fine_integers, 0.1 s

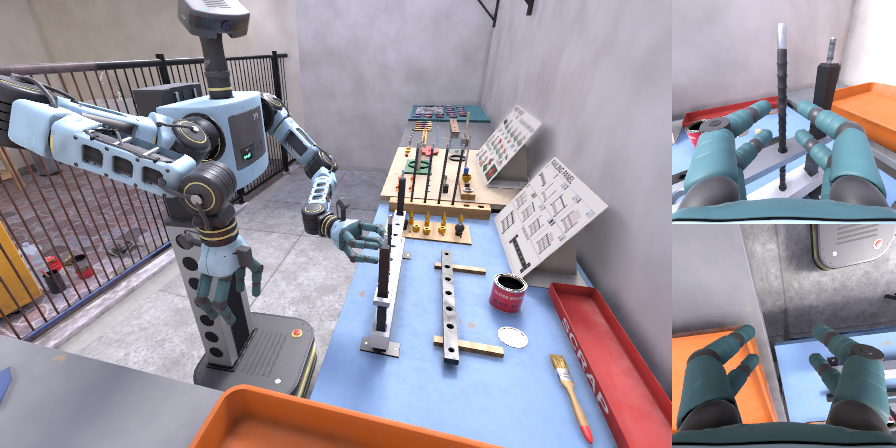R 272 -459 221, 0 1 -100, 18 98 1, 59, tips 19 -38 131, 19 37 131, -19 37 131, -19 -37 131. L 513 -237 218, 84 -55 0, -55 -84 -1, 26, tips 19 21 131, 19 -21 131, -19 -21 131, -19 21 131. Base. Camera 557 -865 618, -20 86 -47, 98 21 -3
27180,-45948,22137,-2857,-31270,-92,5901,1857,-3777,13140,1857,3744,13128,-1857,3744,13128,-1857,-3745,13128,51266,-23677,21825,18919,-5754,18972,2591,1865,2105,13108,1857,-2106,13097,-1857,-2118,13110,-1857,2109,13129,0,0,0

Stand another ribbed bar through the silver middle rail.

27179,-45936,22147,-2857,-31264,-71,5922,1857,-3797,13141,1857,3780,13129,-1857,3780,13129,-1857,-3781,13130,47607,-19970,21864,18956,-5547,19126,2604,1865,2134,13104,1857,-2160,13093,-1857,-2128,13104,-1857,2199,13124,-13,-4,4
